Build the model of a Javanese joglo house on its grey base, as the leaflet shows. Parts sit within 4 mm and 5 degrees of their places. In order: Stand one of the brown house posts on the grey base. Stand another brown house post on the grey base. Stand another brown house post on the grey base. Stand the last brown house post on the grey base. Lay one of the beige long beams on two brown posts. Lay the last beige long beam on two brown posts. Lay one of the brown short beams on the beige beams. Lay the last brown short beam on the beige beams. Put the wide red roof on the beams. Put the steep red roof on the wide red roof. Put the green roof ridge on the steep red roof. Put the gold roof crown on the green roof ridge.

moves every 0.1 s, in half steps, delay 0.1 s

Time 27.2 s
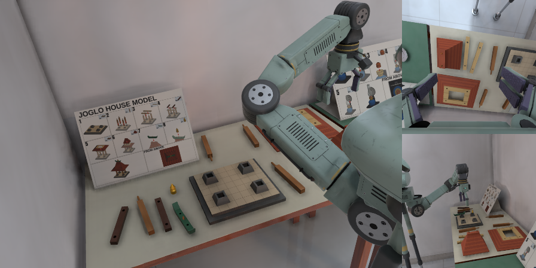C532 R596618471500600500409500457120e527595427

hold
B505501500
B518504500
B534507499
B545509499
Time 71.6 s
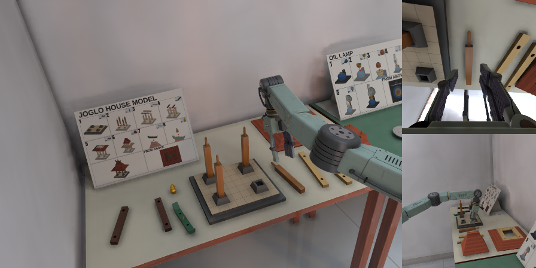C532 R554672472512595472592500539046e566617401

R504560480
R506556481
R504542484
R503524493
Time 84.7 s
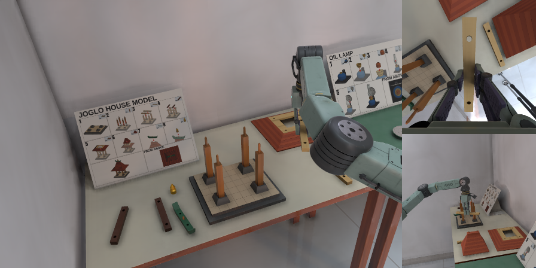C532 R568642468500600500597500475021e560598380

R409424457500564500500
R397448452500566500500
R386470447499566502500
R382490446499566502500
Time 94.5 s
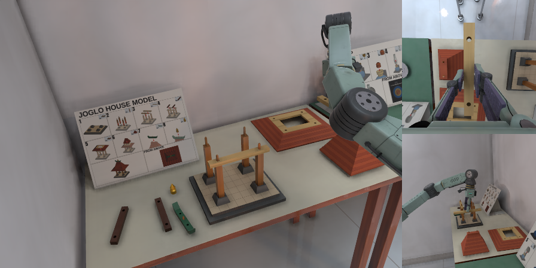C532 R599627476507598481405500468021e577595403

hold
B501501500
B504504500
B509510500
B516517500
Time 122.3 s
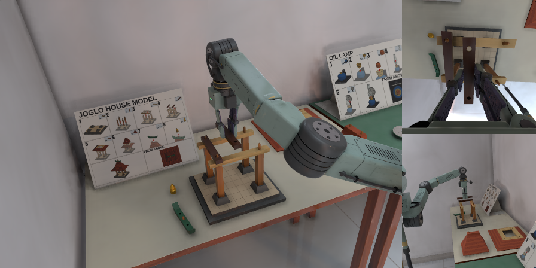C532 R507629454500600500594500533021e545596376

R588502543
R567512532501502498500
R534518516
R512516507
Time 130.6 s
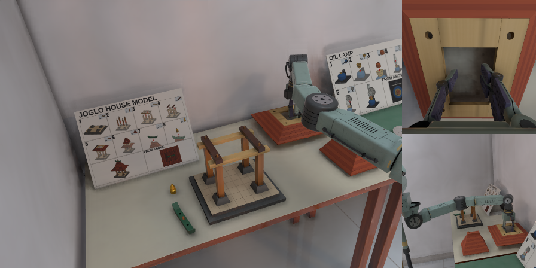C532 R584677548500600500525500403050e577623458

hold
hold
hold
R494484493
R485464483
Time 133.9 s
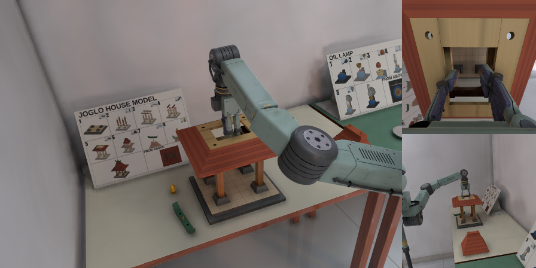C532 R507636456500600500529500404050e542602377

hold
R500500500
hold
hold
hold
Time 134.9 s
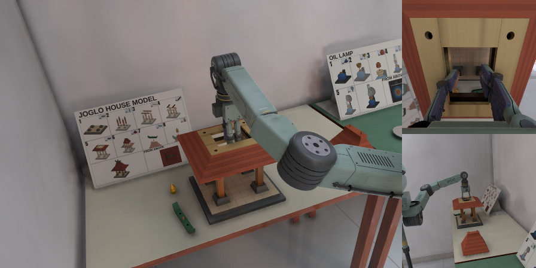C532 R508641456500600501529501404050e541604376

R502500501
hold
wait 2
R500500500
R502504501
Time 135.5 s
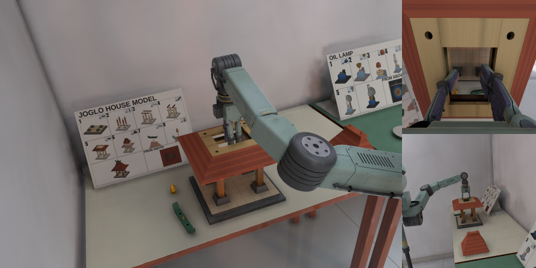C532 R508641456500600500530500405050e541604375

R502508501500502500500
R502512501
R502512501
R502510501
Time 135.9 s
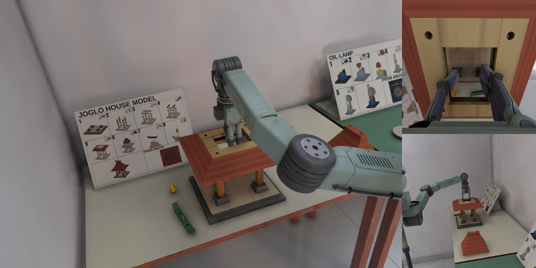C532 R509644457500600500529500404050e541605375

hold
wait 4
R500502500500500500490
R500502500500500500490
R500502500500500500490
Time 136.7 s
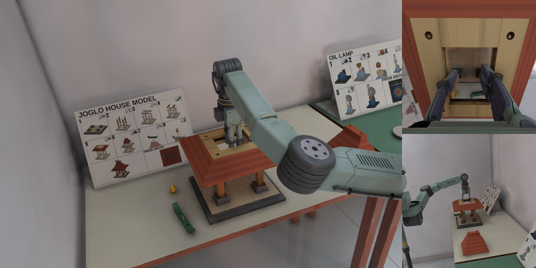C532 R509644457500600500529500404050e541605375

R500500500500500500490
R500498500500500500491
hold
hold
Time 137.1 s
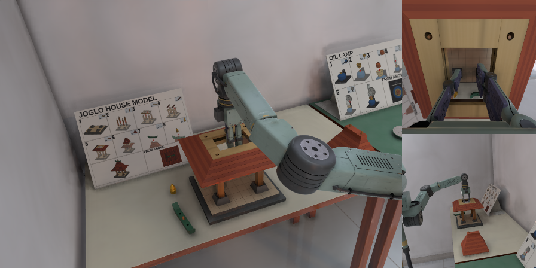C532 R509644457500600500529500404031e541605375

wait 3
R500488500
R503470499
R505436498
R510410497
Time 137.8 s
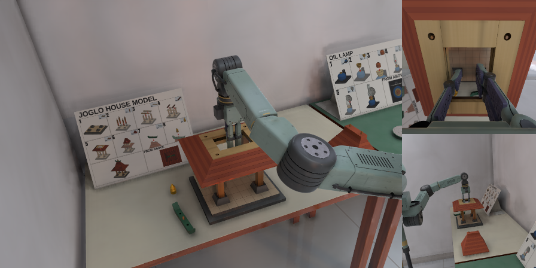C532 R509641457500600500529500404031e541604375

R534408507501508498500
R563432520502516494522
R594472534502530490500
R611508541501544487500
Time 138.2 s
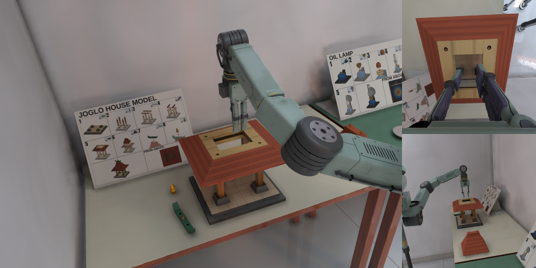C532 R516624458502600501524501403031e544596379

R623528544500554485500
R628532540499560482500e490522535
R624530536497560481500e500500537
R624528536495562481500e503500551
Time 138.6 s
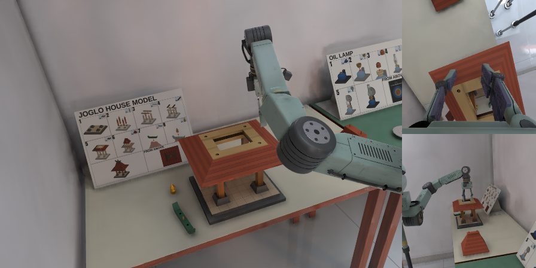C532 R541627467512599499487500401053e542599384

R620526534492560482500
R624528534492560484500
R627530533489560485500e512512587
R628530531489560485500e525490591
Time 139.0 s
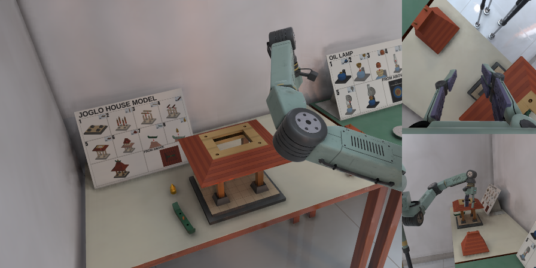C532 R568633474521597486445500417053e543601398

R627528533488560487500e532496602
R621528532487558490500e539512611
R617532531486550492500e544522609
R614532527490540494500e548520600
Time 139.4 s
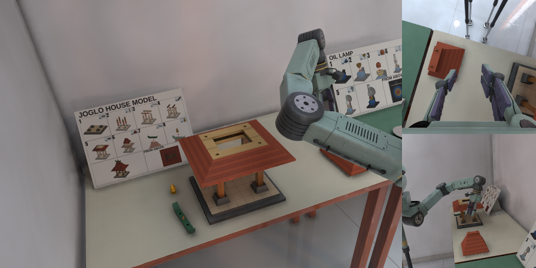C532 R595639481519593467414499449053e550601420

R604528526493528495500e546514582
R586520522497514497500
R557510515
R532504507500500500500
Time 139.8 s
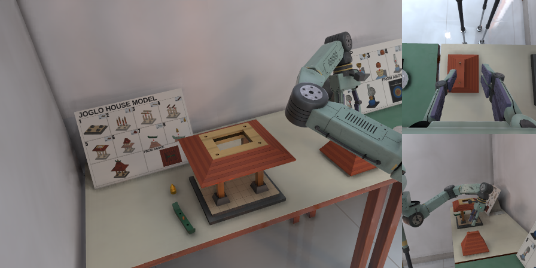C532 R617645487513590458405500469053e560605438

R514502502
hold
hold
hold
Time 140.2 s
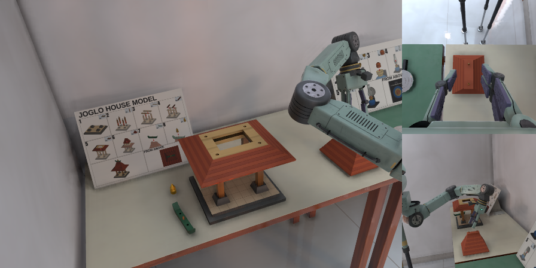C532 R621646488513590458405499470053e562605441

hold
R500512500
R502526501501500498500
R501540503
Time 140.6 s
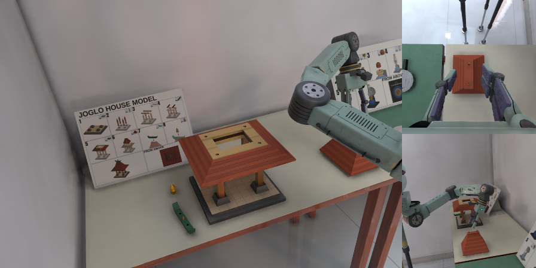C532 R621647488513590458405500470053e562605440

R499548502e495504496
R500542500502500501500e499490493
R501530498e499490493
R500518500e499496497
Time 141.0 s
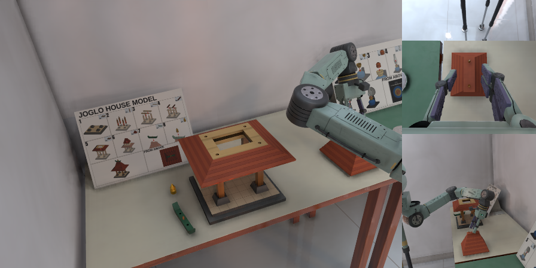C532 R622656488514590458405500470053e561607440

R498510499500500500460
R500506500500500500460
R501504498500500500460
R501502498500500500460
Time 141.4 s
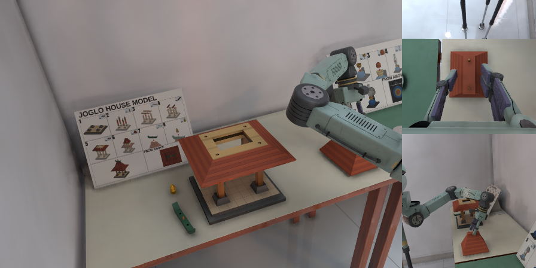C532 R622659488513590459405500470047e561606440

R500500500500500500461
hold
hold
hold
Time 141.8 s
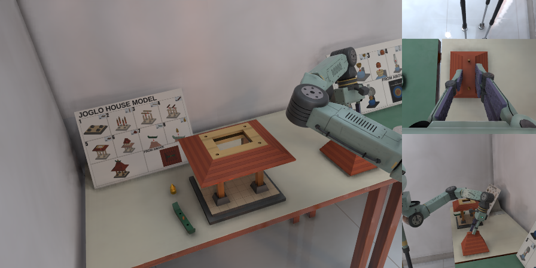C532 R622659488513590459405500470026e561607440

R500498500
R500488500
R501474498
R501458483
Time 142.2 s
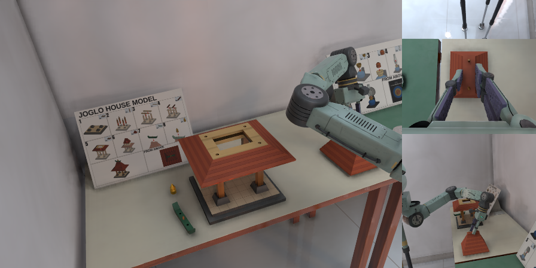C532 R622658488513590459405500470026e561606440

R501448461
R504458428
R505478398e464476431
R507490384e460480423
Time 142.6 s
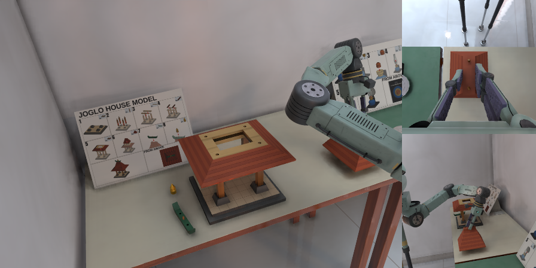C532 R622649479513590459405500470026e558602434

R509494385e464486425
R510494385e468490426
R510494385e471492428
R508494391e475494429
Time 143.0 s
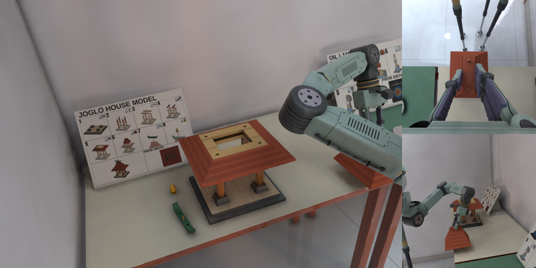C532 R624648455513590460405500470026e550598418

R505496403e479498435
R501498434e484502455
R501500461e489504474
R501500483e495502487
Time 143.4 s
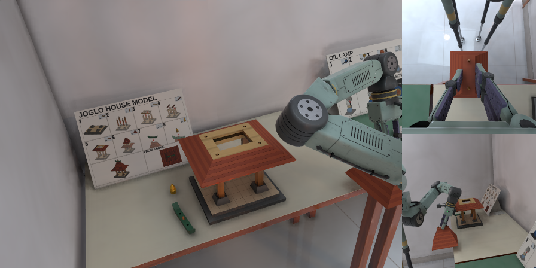C532 R625647435513590459405500469026e546597404

hold
hold
R500498500
hold
B500502500
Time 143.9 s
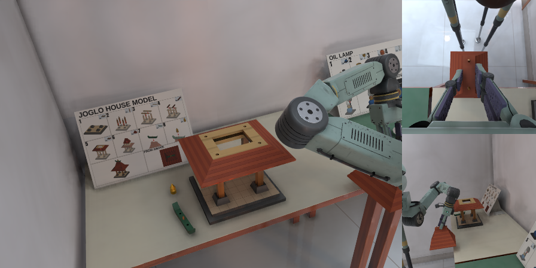C532 R625647433513590459405500470026e546597403

B501506500
B501511500
B502515500
B503520500
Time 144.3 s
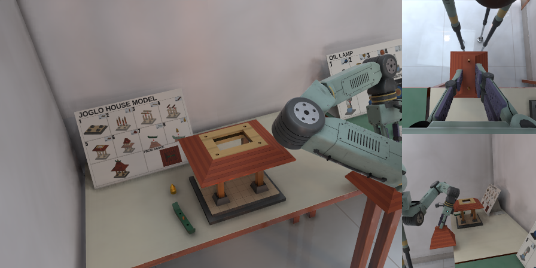C532 R622647432513590459405500470026e544597402

B503524500
B503528500
B504531501
B505533501
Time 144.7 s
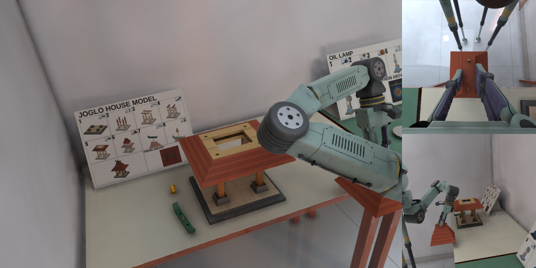C532 R612647428513590459405500470026e534597399

B505536500
B505539500
B505542500
B505543500
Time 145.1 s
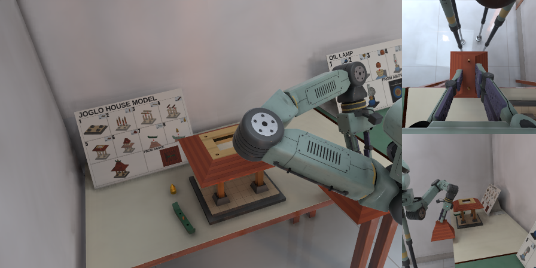C532 R597647424513590459405500469026e519597394

B505544500
B506544501
B506544501
B506545500
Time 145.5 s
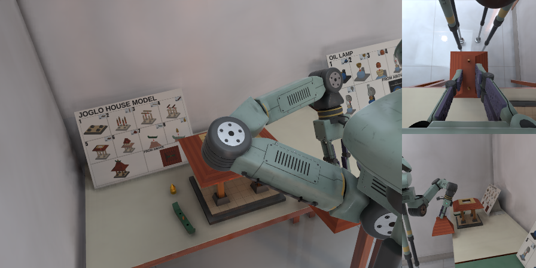C532 R578647418513590459405500469026e501597388

B505543500
B505542500
B505540500
B505537501
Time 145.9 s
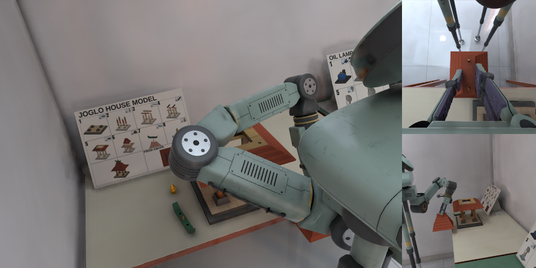C532 R560647412513590459405500469026e483597382

B505536501
B504534500
B504530500
B503525500
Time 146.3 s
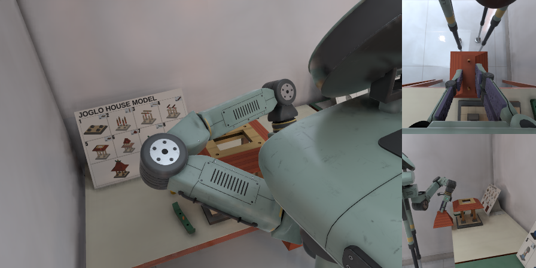C532 R546647407514590459405500469026e468597377

B503522500
B502518500
B502514500
B501509500
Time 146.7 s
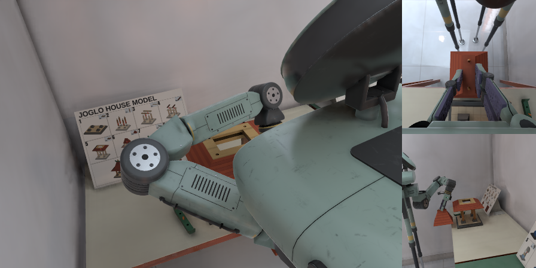C532 R537647404514590459405500469026e459597374

hold
hold
hold
hold
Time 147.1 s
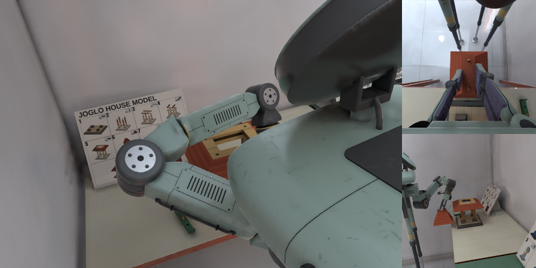C532 R536647404514590459405500469026e457597373

hold
R492488488
R483474473
R471448455
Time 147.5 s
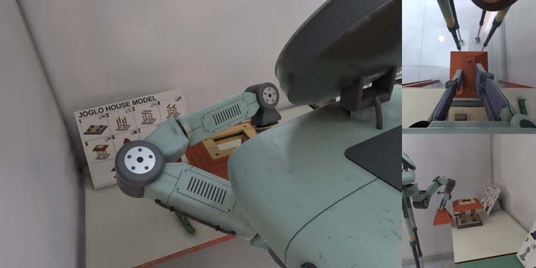C532 R535646402513590459405500469026e457597372

R465424444e494492426
R472404447498498499500e503478430
R486396462498492499500e513466449
R496392490497480501500e522454464
